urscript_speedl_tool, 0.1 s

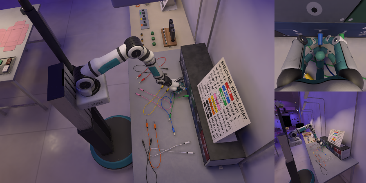R 192 1334 836, 66 75 4, -56 53 -63, 20, tips 0 -25 147, 24 -8 147, 2 9 142, 12 -17 93, -9 1 142. Base. Camera 2225, -11 84 53, 99 13 0

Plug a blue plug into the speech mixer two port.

speedl(in_tool([-0.015, 0.022, -0.023, 0.00, 0.00, 0.00]), a=5)
rq_move(227)
set_thumb([0.000, 0.000, 0.000])
set_index([0.000, 0.000, 0.000])
set_middle([0.000, 0.000, 0.000])
set_ring([0.000, 0.000, 0.000])
set_little([0.000, 0.000, 0.000])
set_base([0.000, 0.000, 0.00])
